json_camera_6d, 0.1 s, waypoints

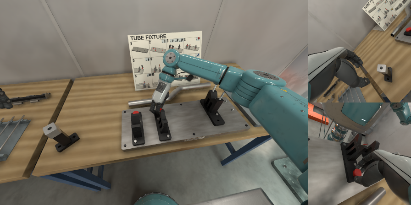R 28 31 544, 1 67 75, -60 60 -53, 18, tips 9 33 123, 22 66 125, 3 66 125. L -409 29 295, 0 66 75, 0 75 -66, 47, tips 15 -16 125, 24 -77 126, 6 -78 125. Base. Camera 1337, 0 -67 -75
{"right": {"position": [0.028, 0.031, 0.544], "rotation": [0.803, 0.438, -0.404, -0.596, 0.603, -0.530], "gripper": 0.018, "thumb": [0.009, 0.033, 0.123], "index": [0.022, 0.066, 0.125], "middle": [0.003, 0.066, 0.125]}, "left": {"position": [-0.409, 0.029, 0.295], "rotation": [1.000, 0.002, -0.005, -0.004, 0.748, -0.663], "gripper": 0.047, "thumb": [0.015, -0.016, 0.125], "index": [0.024, -0.077, 0.126], "middle": [0.006, -0.078, 0.125]}, "base": [0.000, 0.000, 0.000]}

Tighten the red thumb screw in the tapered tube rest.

{"right": {"position": [0.028, 0.029, 0.546], "rotation": [0.715, 0.519, -0.469, -0.700, 0.539, -0.469], "gripper": 0.003, "thumb": [0.023, 0.061, 0.111], "index": [0.020, 0.047, 0.119], "middle": [0.004, 0.054, 0.121]}, "left": {"position": [-0.409, 0.029, 0.296], "rotation": [1.000, 0.001, -0.002, -0.002, 0.747, -0.665], "gripper": 0.046, "thumb": [0.015, -0.015, 0.125], "index": [0.024, -0.077, 0.126], "middle": [0.006, -0.078, 0.125]}, "base": [0.000, 0.000, 0.000]}
